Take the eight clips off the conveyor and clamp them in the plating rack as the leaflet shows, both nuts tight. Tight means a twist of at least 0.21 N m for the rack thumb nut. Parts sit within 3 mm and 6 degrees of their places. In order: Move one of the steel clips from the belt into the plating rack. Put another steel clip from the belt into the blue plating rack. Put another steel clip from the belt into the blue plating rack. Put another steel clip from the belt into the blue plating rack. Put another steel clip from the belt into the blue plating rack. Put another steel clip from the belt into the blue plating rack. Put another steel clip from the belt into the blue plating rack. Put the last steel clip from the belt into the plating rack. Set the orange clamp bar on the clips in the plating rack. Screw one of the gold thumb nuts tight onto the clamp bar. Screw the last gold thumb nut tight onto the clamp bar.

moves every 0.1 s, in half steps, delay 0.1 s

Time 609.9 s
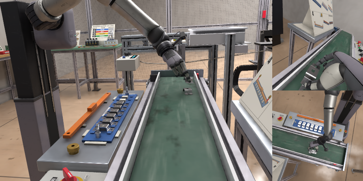C515 R542544452548588499498499400031t513510605i512570605m505538553r491536547e461461473

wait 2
R499498502500496500500
R499498502500494500500
R499496502500494500500
hold
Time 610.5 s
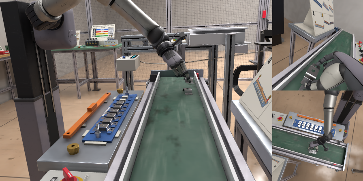C515 R542544453548588500500500400031t513510605i512570605m505538553r491536547e461461473

hold
hold
R499498502500502500500
R499498502500504500500
hold
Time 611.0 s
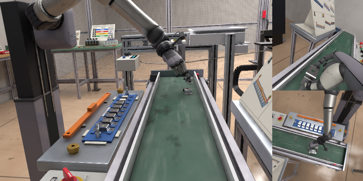C515 R542544452548588500501500400031t513510605i512570605m505538553r491536547e461461472

R499498502500502500500
hold
hold
R499496502
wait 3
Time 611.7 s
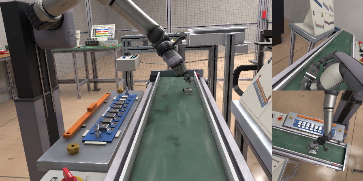C515 R542544452548588500500500400031t513510605i512570605m505538553r491536547e461461473

R499496502500498500500
hold
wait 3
R497498503499502498500
hold
